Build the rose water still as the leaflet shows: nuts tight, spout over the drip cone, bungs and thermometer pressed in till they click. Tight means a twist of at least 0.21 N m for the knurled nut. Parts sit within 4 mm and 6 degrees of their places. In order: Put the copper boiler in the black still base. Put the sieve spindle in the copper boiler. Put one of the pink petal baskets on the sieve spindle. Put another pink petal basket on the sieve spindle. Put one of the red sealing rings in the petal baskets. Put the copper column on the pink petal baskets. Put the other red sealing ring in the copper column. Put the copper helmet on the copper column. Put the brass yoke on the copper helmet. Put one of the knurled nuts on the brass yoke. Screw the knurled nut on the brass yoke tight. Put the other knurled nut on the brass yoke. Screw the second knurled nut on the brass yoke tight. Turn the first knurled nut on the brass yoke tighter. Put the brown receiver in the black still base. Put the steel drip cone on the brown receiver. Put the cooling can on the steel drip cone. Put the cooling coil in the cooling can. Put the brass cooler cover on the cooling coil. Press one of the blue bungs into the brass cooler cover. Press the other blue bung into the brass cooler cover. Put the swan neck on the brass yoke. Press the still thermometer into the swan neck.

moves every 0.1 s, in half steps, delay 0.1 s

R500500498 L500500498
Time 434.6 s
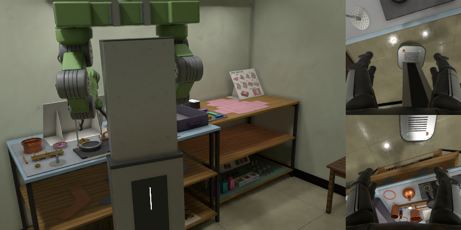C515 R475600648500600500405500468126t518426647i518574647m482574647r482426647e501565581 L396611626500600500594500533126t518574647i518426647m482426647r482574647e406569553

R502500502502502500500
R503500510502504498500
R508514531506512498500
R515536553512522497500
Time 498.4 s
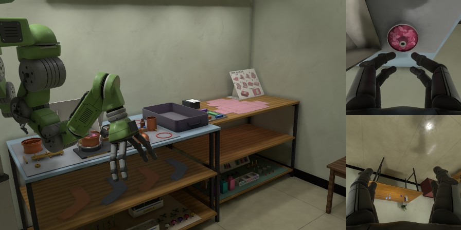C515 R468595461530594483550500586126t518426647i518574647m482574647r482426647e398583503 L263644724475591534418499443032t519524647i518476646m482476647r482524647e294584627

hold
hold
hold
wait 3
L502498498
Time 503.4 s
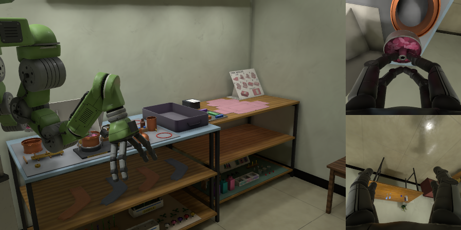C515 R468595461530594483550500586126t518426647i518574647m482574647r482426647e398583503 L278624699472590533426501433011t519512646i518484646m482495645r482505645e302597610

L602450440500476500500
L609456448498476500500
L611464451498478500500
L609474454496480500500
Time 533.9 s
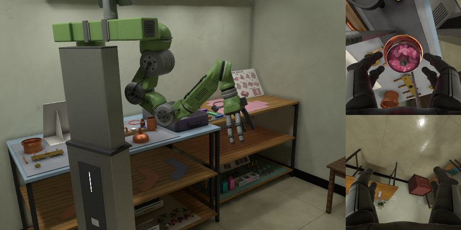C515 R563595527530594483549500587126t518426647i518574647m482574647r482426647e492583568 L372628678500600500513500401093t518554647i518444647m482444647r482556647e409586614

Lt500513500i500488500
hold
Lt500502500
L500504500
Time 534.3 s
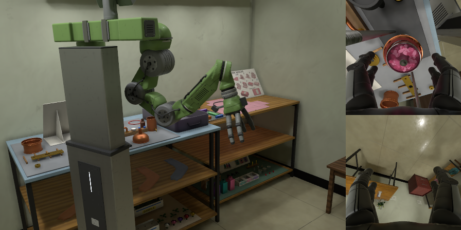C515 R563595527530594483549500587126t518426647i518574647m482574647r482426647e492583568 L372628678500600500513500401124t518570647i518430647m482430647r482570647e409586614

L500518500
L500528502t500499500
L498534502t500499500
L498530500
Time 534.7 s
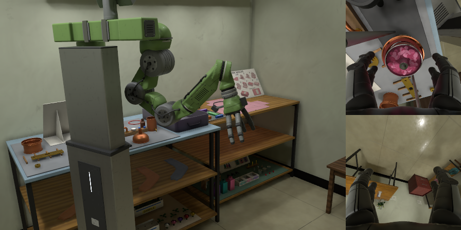C515 R563595527530594483549500587126t518426647i518574647m482574647r482426647e492583568 L372632678500600500513500401125t518571647i518430647m482430647r482570647e410588614

L500518498
hold
hold
hold
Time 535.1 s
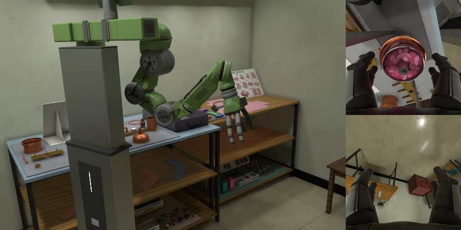C515 R563595527530594483549500587126t518426647i518574647m482574647r482426647e492583568 L373635678500600500513500401124t518570647i518430647m482430647r482570647e410590613

Lt500496500i500504500m500504500r500496500
Lt500490500i500510500m500509500r500490500
Lt500489500i500511500m500511500r500488500
Lt500491500i500511500m500510500r500489500
L498502502t500494500i500504500m500503500r500496500
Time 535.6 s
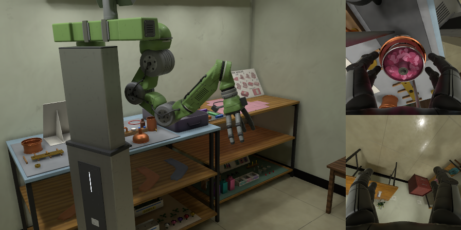C515 R563595527530594483549500587126t518426647i518574647m482574647r482426647e492583568 L373635678500600500513500401104t518560647i518440647m482440647r482560647e410590613

Li500504500m500503500r500497500
Lt500505500m500503500r500497500
Lt500502500i500508500m500509500r500491500
Lt500499500i500501500m500502500r500499500
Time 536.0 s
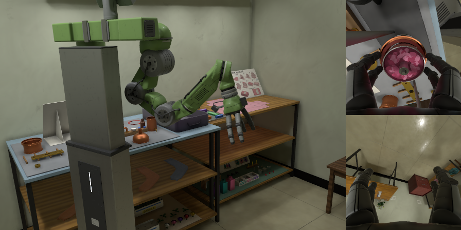C515 R563595527530594483549500587126t518426647i518574647m482574647r482426647e492583568 L372635678500600500513500401098t518558647i518445647m482444647r482555647e410590613

Lt500495500i500503500m500502500r500497500
Li500497500m500498500r500503500
hold
Lt500503500i500495500m500495500r500506500
Lt500509500i500490500m500490500r500510500
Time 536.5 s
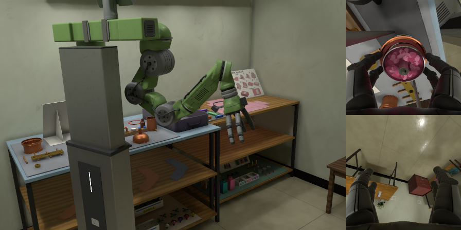C515 R563595527530594483549500587126t518426647i518574647m482574647r482426647e492583568 L372635678500600500513500401092t518555647i518446647m482446647r482553647e410590613

Lt500513500i500486500m500486500r500514500
Lt500514500i500484499m500484499r500516499
L498496500t500508500
L498478500t500506500r500506500
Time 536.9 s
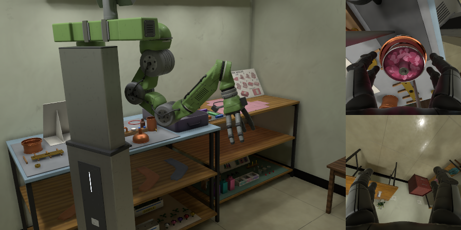C515 R563595527530594483549500587126t518426647i518574647m482574647r482426647e492583568 L372635678500600500513500401120t518568647i518432647m482432647r482568647e410590613

L498458500t500504499
L498446500t500502499
L498448502
L498468502
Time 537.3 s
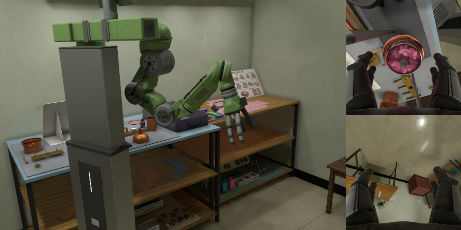C515 R563595527530594483549500587126t518426647i518574647m482574647r482426647e492583568 L372628678500600500513500401126t518574647i518426646m482426646r482574647e409587614

hold
hold
hold
L498498500
R498490500e500490500 L498490500e500488500
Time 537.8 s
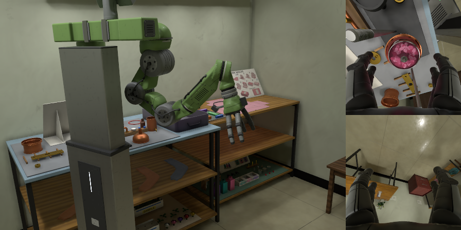C515 R563595527530594483549500587126t518426647i518574647m482574647r482426647e492583568 L372624678500600500513500401126t518574646i518426646m482426646r482574647e409584615

R500476500e500476500 L500476500e500472498
R500458500e500460500 L500460500e500460500
R498448500e502450500 L500450500e500452500
R498446500e500448500 L498446500e500450502
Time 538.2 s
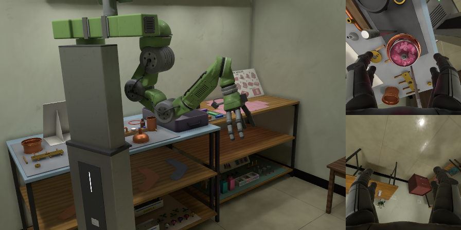C515 R563590527530594483549500587126t518426647i518574647m482574647r482426647e492579568 L372619678500600500513500401126t518574646i518426646m482426646r482574647e409579615

R498448500e500450500 L498448500e500450500
R500450500e500452500 L498452500e500452500
R500450500e500452500 L500454500e500452500
R500456500e500456500 L500458500e500456500
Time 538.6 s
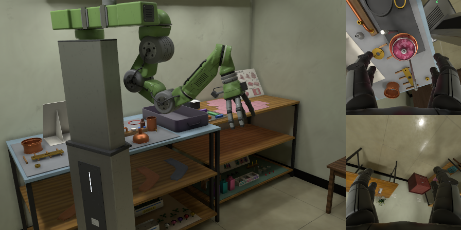C515 R563579527530594483549500587126t518426647i518574647m482574647r482426647e492568568 L372608678500600500513500401126t518574646i518426646m482426646r482574647e409569615

R498470500e496466502 L498470500e502464498
Re498484502 L498488500
Re498496502 Le500494498
hold
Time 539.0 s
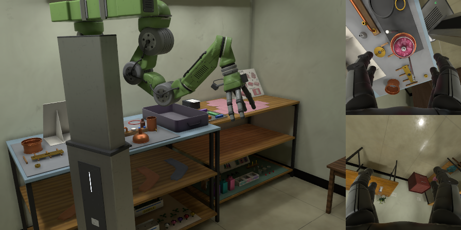C515 R563573527530594484549500587126t518426647i518574647m482574647r482426647e492561568 L372602678500600500513500401126t518574646i518426646m482426646r482574647e409562615

hold
L500502500500502500500t500499500i500501500m500501500
L500522502500510500500t500498501i500504501m500503501r500498501
L500550502500518500500t500494502i500509503m500509503r500492503
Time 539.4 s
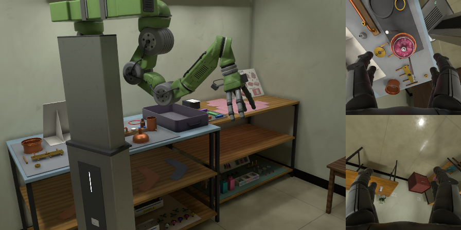C515 R563573527530594483549500587126t518426647i518574647m482574647r482426647e492561568 L372603678500600500512500401126t518573646i518427646m482427646r482574647e409562614

L502584502500530500500t500499500i500502500m500502500r500499500
L504604502500538500500t500496501i500505502m500506502r500495502
L504596504500536500500t500497501i500505501m500505501r500496501
L502568502502526500500t500501500i500499500m500498500r500503499
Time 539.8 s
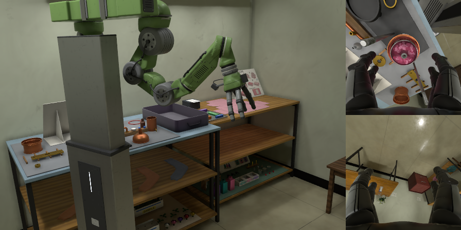C515 R563573527530594483549500587126t518426647i518574647m482574647r482426647e492561568 L373621678500600499490499401121t518569648i518432648m482432648r482570649e410570613

L500534500502514500500t500499500i500503500m500503500r500498500
R500498500 L500512500t500503498i500495498m500495498r500503497
Lr500501498
Lt500502499
